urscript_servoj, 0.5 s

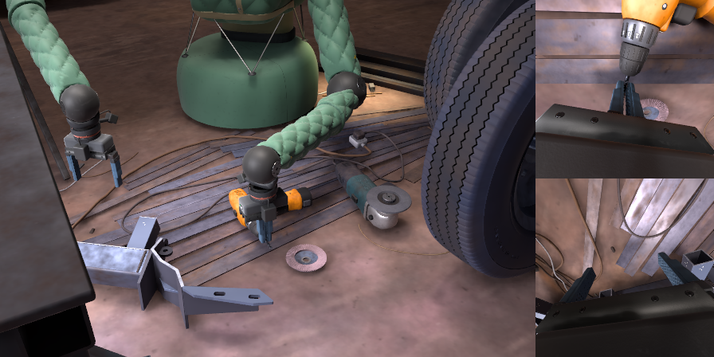R joints 83 24 -109 76 -92 67 -127, 882 -87 168, 0 0 -100, 0 100 0, 110. L joints 31 24 -23 74 31 -96 54, 848 345 46, 0 1 -100, -64 77 0, 6. Torso joints 105. Camera 1886 719 909, -80 -28 -53, -31 95 -3
servoj([1.4406, 0.4217, -1.8959, 1.3201, -1.6032, 1.1723, -2.2165]) # right
rq_move(0) # right
servoj([0.5363, 0.4109, -0.4060, 1.2915, 0.5411, -1.6680, 0.9405]) # left
rq_move(242) # left
set_torso([0.105])

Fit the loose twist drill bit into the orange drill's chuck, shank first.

servoj([0.5397, 0.4160, -0.4023, 1.3102, 0.5430, -1.6846, 0.9453]) # left
rq_move(184) # left
